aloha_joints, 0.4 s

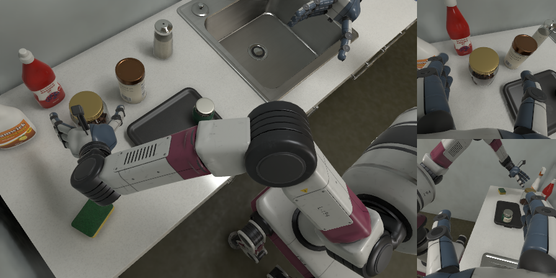R joints 141 48 50 106 21 -55 -15, 479 -53 309, -19 97 -18, 97 21 12, 126, tips 0 -75 145, 23 74 147, 0 74 147, -23 74 147. L joints 143 13 -43 85 94 -62 -25, 684 491 183, 78 -30 -55, -36 -93 1, 126, tips 0 73 145, 23 -72 147, 0 -72 146, -23 -72 147. Torso joints 181. Camera 317 571 863, 20 -36 -91, -65 -74 15
[2.501, 0.233, -0.749, 1.490, 1.633, -1.083, -0.434, 1.00, 0.000, 0.073, 0.145, 0.023, -0.072, 0.147, 0.000, -0.072, 0.146, -0.023, -0.072, 0.147, 2.457, 0.836, 0.866, 1.844, 0.367, -0.957, -0.266, 1.00, 0.000, -0.075, 0.145, 0.023, 0.074, 0.147, 0.000, 0.074, 0.147, -0.023, 0.074, 0.147, 0.181]

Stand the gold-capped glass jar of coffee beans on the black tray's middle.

[2.494, 0.243, -0.743, 1.474, 1.646, -1.073, -0.434, 1.00, 0.000, 0.074, 0.145, 0.023, -0.072, 0.147, 0.000, -0.072, 0.146, -0.023, -0.071, 0.147, 2.457, 0.836, 0.866, 1.843, 0.367, -0.958, -0.266, 1.00, 0.000, -0.075, 0.145, 0.023, 0.074, 0.147, 0.000, 0.074, 0.147, -0.023, 0.074, 0.147, 0.182]
